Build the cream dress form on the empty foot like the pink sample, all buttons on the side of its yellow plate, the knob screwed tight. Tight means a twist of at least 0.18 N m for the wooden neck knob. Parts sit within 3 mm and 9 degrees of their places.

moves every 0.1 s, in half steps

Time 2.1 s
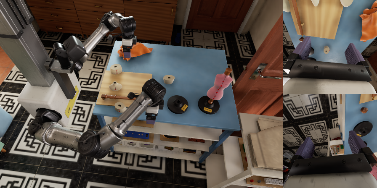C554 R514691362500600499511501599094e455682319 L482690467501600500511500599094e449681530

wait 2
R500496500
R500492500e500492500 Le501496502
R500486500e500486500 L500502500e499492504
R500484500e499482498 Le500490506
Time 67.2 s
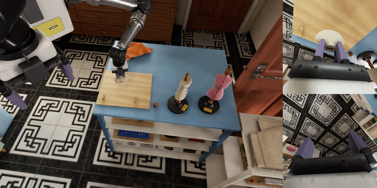C554 R451576312500600500573501569094e378567317 L471718442500600499597500524029e501643513

L549462482500486500500
L530478490
hold
hold
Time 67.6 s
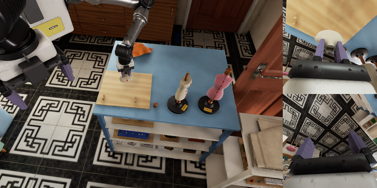C554 R451576312500600500573501569094e378567317 L478712440500600499595500530029e503639513

hold
hold
L521484492500494500500
L544464486500488500500
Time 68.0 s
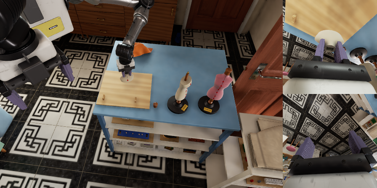C554 R451576312500600500573501569094e378567317 L480710439500600499595500533029e503639513

L568446477500482500500
L580438474500480500500
L585434470500478500500
L588432472500478500500
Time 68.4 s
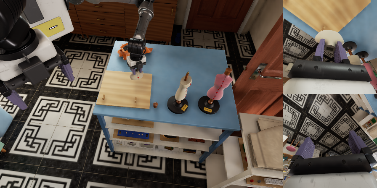C554 R451576312500600499573501569094e378567317 L497697434500600499589501546029e506632513

L588432472500478500500
L588432472500478500500e516474483
L586432472500478500500
L588432472499476498500
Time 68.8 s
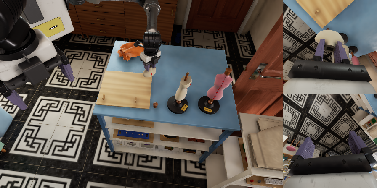C554 R451576312500600500573501569094e378567317 L515683428500600499580501560029e509627510

L587432470499476498500
L585432470500478500500
L588432472500478500500
L589436476499478498500
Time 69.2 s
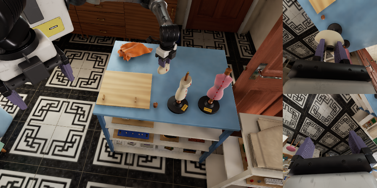C554 R451576312500600499573501569094e378567317 L533669422500600499569501572029e512625502

L590448473499482498500
L592460471500486500500
L591478469502492499500
L586492472501496498500
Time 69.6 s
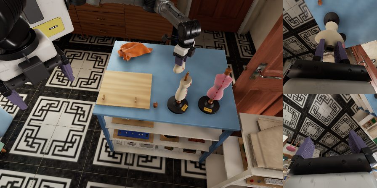C554 R451576312500600499573501569094e378567317 L552662416500600499563501578029e515624491

L572502476
L555506483
L533506491499500498500
hold
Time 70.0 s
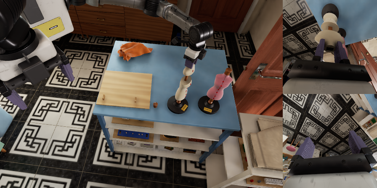C554 R451576311500600499573501569094e378567317 L561662414500600499562501578029e516624481

hold
hold
L499514498500502500500e500498500
L499526498
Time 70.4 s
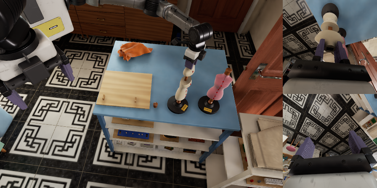C554 R451576312500600500573501569094e378567317 L561664413501600499563501578029e516624481

L500528500500504500500
L500524500
L500520500
L500516500
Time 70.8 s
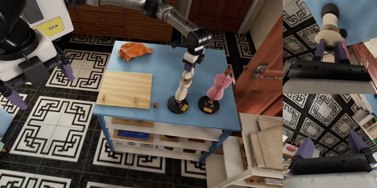C554 R451576312500600500573501569094e378567317 L561669413501600499564501577029e516625481

hold
L500502500
hold
hold
L500522500
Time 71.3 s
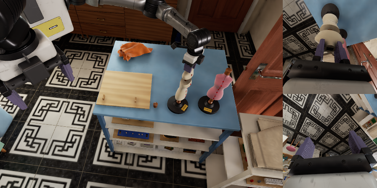C554 R451576312500600500573501569094e378567317 L561670413501600498564501577029e516626481

L500542500
L500552500500498500500
L500544500
L500532500
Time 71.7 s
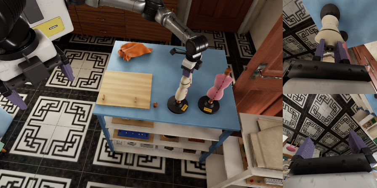C554 R451576312500600500573501569094e378567317 L561680413501600498563501577029e515630481

L499520498
hold
L500504500
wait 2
L498504501500500500515
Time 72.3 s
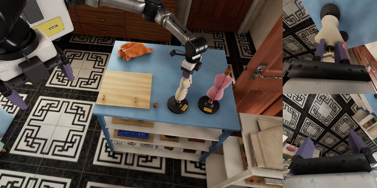C554 R451576312500600500573501569094e378567317 L562681413501600498563501577029e515631480

L498504501500500500512
hold
L500502500
hold
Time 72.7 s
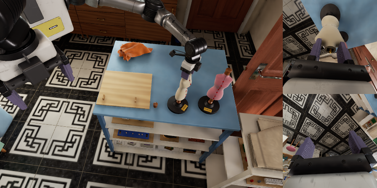C554 R451576312500600500573501569094e378567317 L561682413501600498563501577044e515631481

hold
L500484500500500500509
L500458500
L491450513500498500500
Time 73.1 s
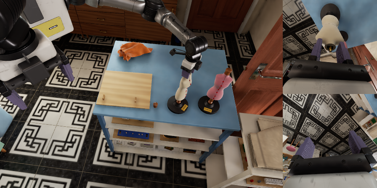C554 R451576312500600500573501569094e378567317 L561678413501600498563501577041e515629481

L473470537501492502500
L456510558501488502500
L448544566500484500500e484500585
L442568561500478500500
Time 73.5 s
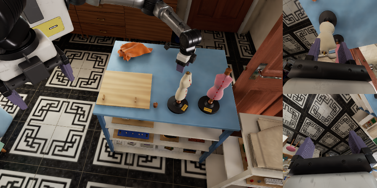C554 R451576312500600500573501569094e378567317 L554678423501600499557501582050e513628494

L441582551501472502500
L443590528501464502500
L451592503501458502500
L457590481500452500500
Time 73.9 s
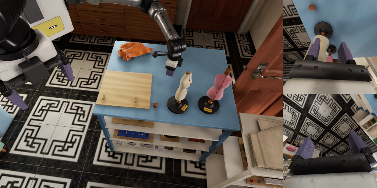C554 R451576312500600500573501569094e378567317 L542696429501600499536500593050e510633502

L462588469500450500500
L463584463500452500500
L465584462500452500500e491548461
L465586462500450500500
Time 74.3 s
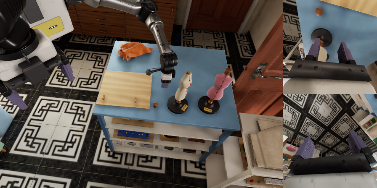C554 R451576311500600499573501569094e378567317 L534714422501600500501500600050e507643496

L467584461500450500500
L466584460500452500500
L467584461500452500500
L472572466499458498500
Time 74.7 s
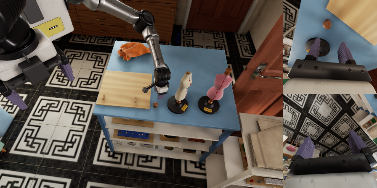C554 R451576312500600499573501569094e378567317 L528731414500600500466500594050e503655486

L479554475499468498500
L488532485500480500500
L494514493
hold
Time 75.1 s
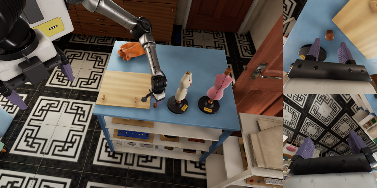C554 R451576312500600499573501569094e378567317 L524739410500600501451500587050e500660481

hold
hold
L500520500500500500491
L500542500
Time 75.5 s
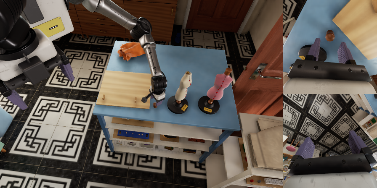C554 R451576312500600500573501569094e378567317 L525742410501600501451500587050e500660481

L498558501
L498556501
L500542500e489512482
L500528500e494506487
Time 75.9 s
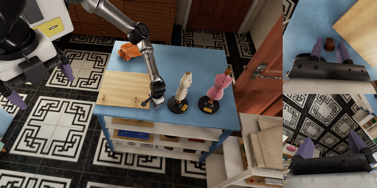C554 R451576312500600500573501569094e378567317 L524752410500600501451500587041e496665476

Le498502494
L500504500
hold
L500500500499500498476
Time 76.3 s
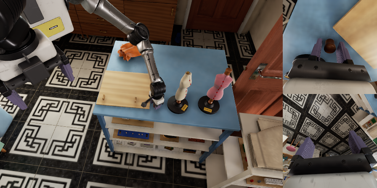C554 R451576312500600500573501569094e378567317 L524753410501600501451500587041e496665475

hold
hold
hold
hold
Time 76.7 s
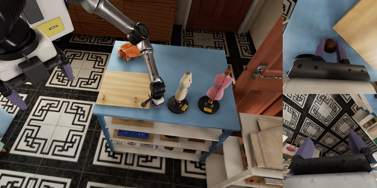C554 R451576312500600500573501569094e378567317 L524753410501600500451500587028e496665475

hold
L500486500
L500460500
L504430499500498500500
